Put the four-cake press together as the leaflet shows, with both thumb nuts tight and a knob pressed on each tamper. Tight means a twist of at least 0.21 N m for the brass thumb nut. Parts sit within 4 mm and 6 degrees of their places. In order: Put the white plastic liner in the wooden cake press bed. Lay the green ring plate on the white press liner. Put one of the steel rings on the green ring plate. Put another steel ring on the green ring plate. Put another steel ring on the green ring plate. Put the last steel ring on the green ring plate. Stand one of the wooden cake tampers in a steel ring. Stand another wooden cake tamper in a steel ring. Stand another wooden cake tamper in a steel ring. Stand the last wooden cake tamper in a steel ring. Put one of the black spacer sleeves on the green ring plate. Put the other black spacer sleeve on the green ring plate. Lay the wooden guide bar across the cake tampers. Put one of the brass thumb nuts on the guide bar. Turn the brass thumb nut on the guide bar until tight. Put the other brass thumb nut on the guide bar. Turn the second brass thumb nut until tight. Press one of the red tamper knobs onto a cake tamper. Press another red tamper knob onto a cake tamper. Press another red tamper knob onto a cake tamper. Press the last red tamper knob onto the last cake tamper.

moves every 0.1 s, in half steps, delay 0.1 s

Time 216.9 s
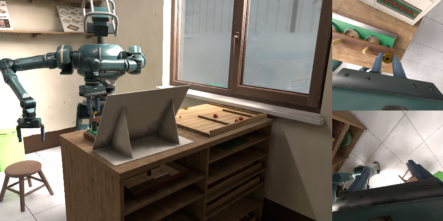C515 R313644618500600500401500485110e269544658 L420585556500600500434500425027e457535621

L500504500500528500500
L500504500500550500500
L500504500500572500500
L500504500500588500500
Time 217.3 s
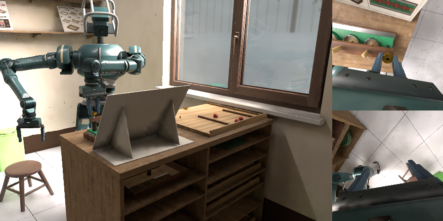C515 R313644618500600500401500485110e269544658 L420586556500600500416500446027e458535621

L500504500500594500500
L500504500500594500500
L500502500500592500500
L500502500500592500500
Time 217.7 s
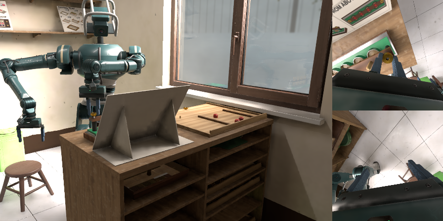C515 R313644618500600500401500485110e269544658 L420587556501600500401501512027e458535621

L500502500500594500500
L500504500500594500500
L500504500500594500500
L501504499500594500500
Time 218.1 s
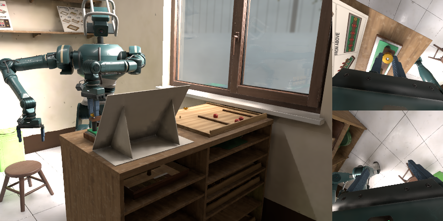C515 R313644618500600500401500485110e269544658 L420587556501600500431501573027e458535621

L500504500500594500500
L501504499500592500500
L501504499500594500500
L501504499500594500500
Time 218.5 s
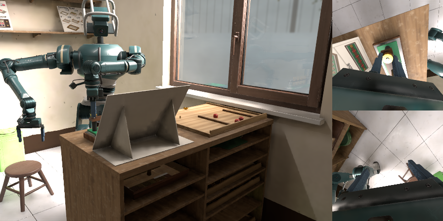C515 R313644618500600500401500485110e269544658 L420588555500600500494500600027e458535621

L503504500500594500500
L503504500500594500500
L503504500501592499500
L501504499501592499500
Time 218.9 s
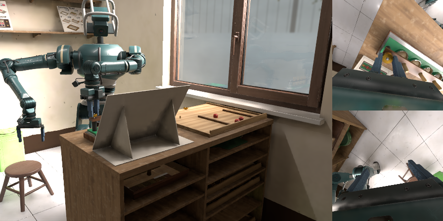C515 R313644618500600500401500485110e269544658 L420588555500600499553501585027e458535621

L501502499500594500500
L503504500500594500500
L503504500501594499500
L503502500500584500500
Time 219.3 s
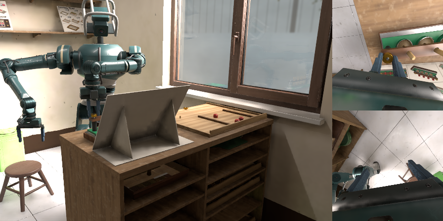C515 R313644618500600500401500485110e269544658 L419588556499600500595501531027e458535621

L503502500500568500500
L503504500501544499500
L503504500500520500500
hold
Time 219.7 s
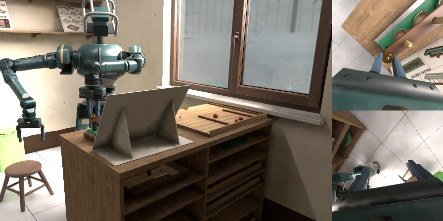C515 R313644618500600500401500485110e269544658 L419588556499600500598501480027e458534621

hold
L503502500501498499506
hold
hold
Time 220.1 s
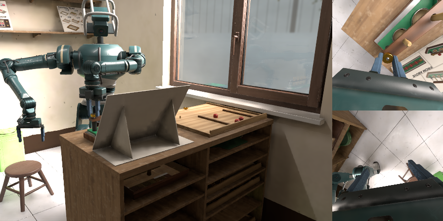C515 R313644618500600500401500485110e269544658 L419588556499600500598501479027e458534621

hold
L503504500
hold
hold
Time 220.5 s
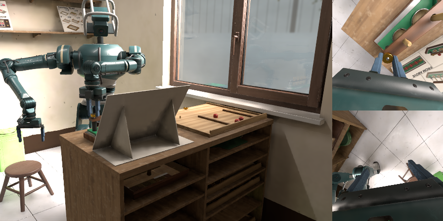C515 R313644618500600500401500485110e269544658 L419588556499600500598501479027e458534621

hold
L501504501500500500500
hold
hold
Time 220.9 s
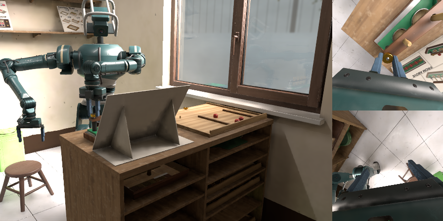C515 R313644618500600500401500485110e269544658 L419588556499600500598501479027e458534621

L503504500500498500500
hold
hold
hold
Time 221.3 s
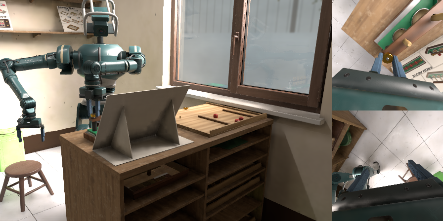C515 R313644618500600500401500485110e269544658 L419588556499600500598501479027e458534621

hold
hold
L500500500500500500515
hold
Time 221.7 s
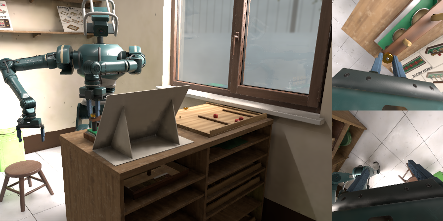C515 R313644618500600500401500485110e269544658 L419588556499600500598501479027e458534621

hold
hold
hold
hold
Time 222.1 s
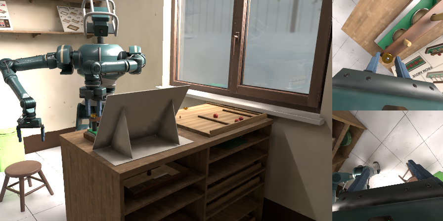C515 R313644618500600500401500485110e269544658 L420588556499600500598501479042e458534621

hold
hold
hold
hold
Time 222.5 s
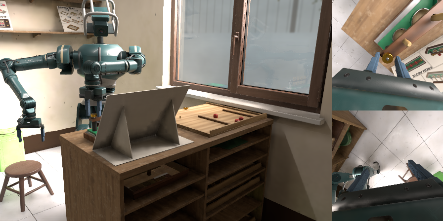C515 R313644618500600500401500485110e269544658 L419588556499600500598501479042e458534621

hold
hold
hold
hold
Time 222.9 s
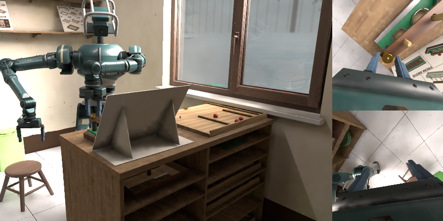C515 R313644618500600500401500485110e269544658 L419588556499600500598501479042e458534621

L500500500500494500500
L500500500500472500500
L500500500500450500500
L500500500500440500500
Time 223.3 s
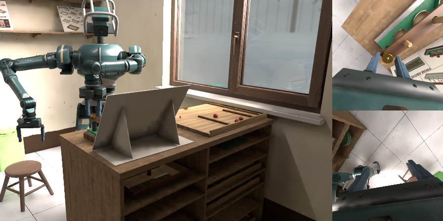C515 R313644618500600500401500485110e269544658 L419588556499600500600501493042e458534621

L500500500500438500500
L500500500500438500500
L500500500500438500500
L500500500500438500500
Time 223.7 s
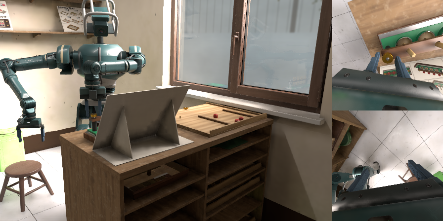C515 R313644618500600500401500485110e269544658 L419588556499600499592501538042e458534621

L500500500500438500500
L500500500500438500500
L500500500500438500500
L500500500500438500500
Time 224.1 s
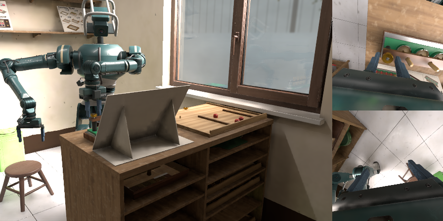C515 R313644618500600500401500485110e269544658 L420588555500600499570501572042e458534621

L500500500500438500500
L500500500500438500500
L500500500500438500500
L500500500500438500500
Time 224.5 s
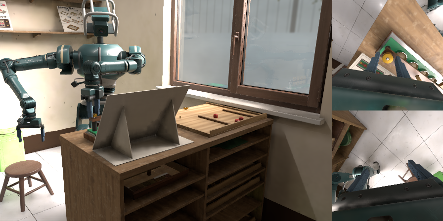C515 R313644618500600500401500485110e269544658 L420588555500600499530501595042e458534621

L500500500500438500500
L500500500500438500500
L500500500500438500500
L500500500499438499500
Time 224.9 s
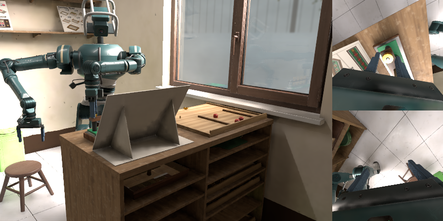C515 R313644618500600500401500485110e269544658 L420588555500600500484501599042e458534621

L500500500499438499500
L500500500500438500500
L500500500500438500500
L499500501500438500500
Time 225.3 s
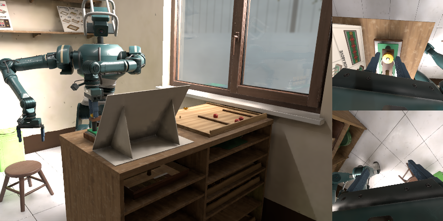C515 R313644618500600500401500485110e269544658 L420588555501600500437501577042e457534621

L501500501500438500500
L500500500500438500500
L500502500500438500500
L500500500500444500500
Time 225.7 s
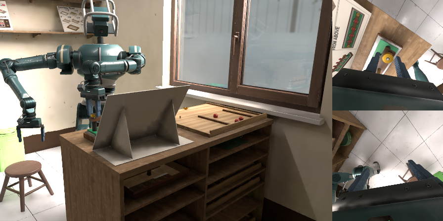C515 R313644618500600500401500485110e269544658 L420588556501600500409501540042e457534621

L500500500500466500500
L500500500
L500500500
hold
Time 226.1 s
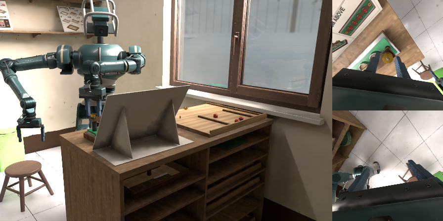C515 R313644618500600500401500485110e269544658 L420588556501600501402501520042e457535621

hold
hold
hold
L500500500500500500497
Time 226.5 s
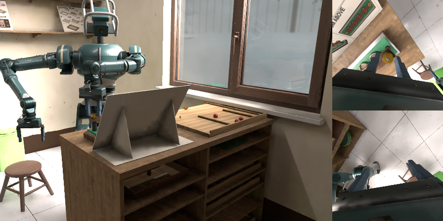C515 R313644618500600500401500485110e269544658 L420588556501600501402501521042e457534621

hold
L500500500500500500497
hold
L500500500500500500497
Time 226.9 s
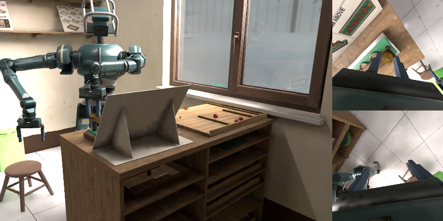C515 R313644618500600500401500485110e269544658 L420588556501600500402501521036e457534621

hold
L500500500500500500497
hold
L500500500500500500497
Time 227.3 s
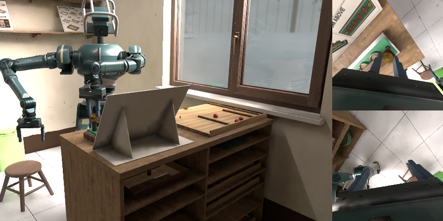C515 R313644618500600500401500485110e269544658 L420588556501600501402501521030e457534621

hold
L500500500500500500497
hold
L500500500500500500497
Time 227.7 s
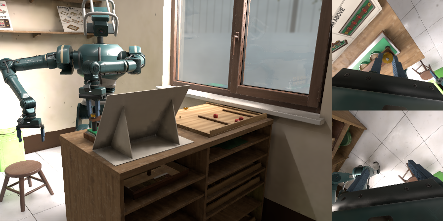C515 R313644618500600500401500485110e269544658 L420588556501600501402501521027e457535621

hold
hold
hold
hold
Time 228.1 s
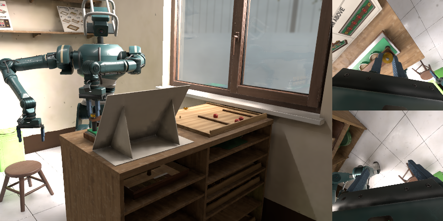C515 R313644618500600500401500485110e269544658 L420588556501600501402501521027e457535621

L501500499500500500497
hold
hold
hold
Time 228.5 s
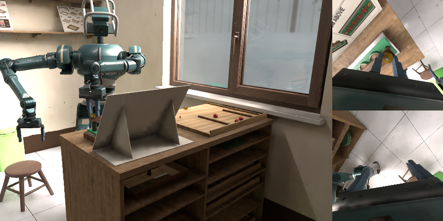C515 R313644618500600500401500485110e269544658 L420588556501600501402501521027e457535621

L500500500
hold
hold
hold
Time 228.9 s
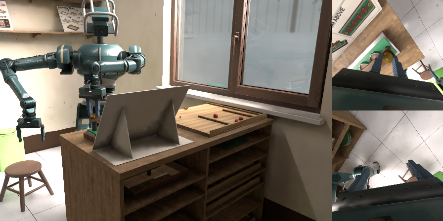C515 R313644618500600500401500485110e269544658 L420588556501600501402501521027e457535621

hold
hold
hold
hold
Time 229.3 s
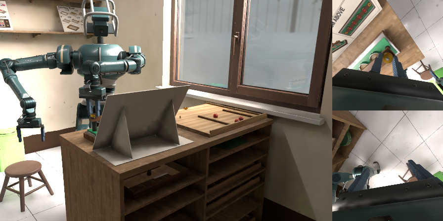C515 R313644618500600500401500485110e269544658 L420588556501600501402501521027e457535621

L500500500500504500500
L500500500500514500500
L500500500500526500500
L500500500500530500500
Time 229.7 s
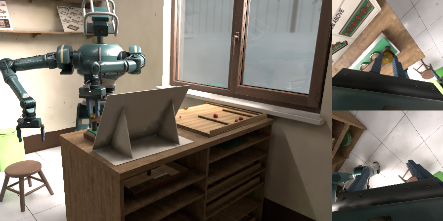C515 R313644618500600500401500485110e269544658 L420588556501600500404501528027e457534621

L500500500500530500500
L500500500500532500500
L500500500500532500500
L500500500500530500500
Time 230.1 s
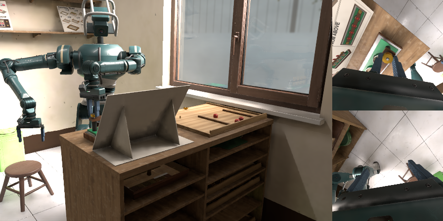C515 R313644618500600500401500485110e269544658 L420588556501600500412501547027e457534621

L500500500500530500500
L500500500500532500500
L500500500500532500500
L500500500500530500500
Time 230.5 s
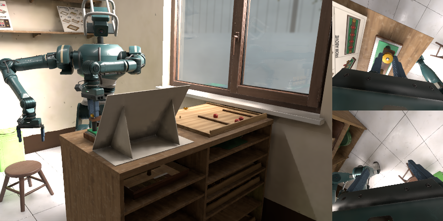C515 R313644618500600500401500485110e269544658 L420588556501600500427501568027e457534621

L500500500500530500500
L500500500500530500500
L500500500500530500500
L500500500500532500500
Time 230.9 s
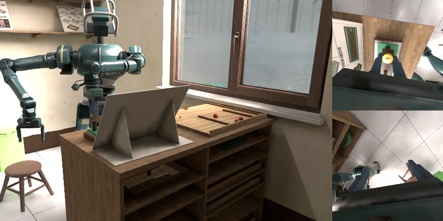C515 R313644618500600500401500485110e269544658 L420588556501600500444501583027e457534621

L500500500500532500500
L500500500500530500500
L500500500500528500500
L500500500500516500500
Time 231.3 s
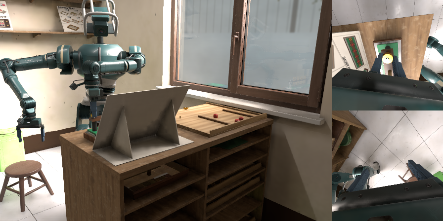C515 R313644618500600500401500485110e269544658 L420588556501600499465501594027e458534621

hold
hold
L500500500500508500500
L500500500500532500500
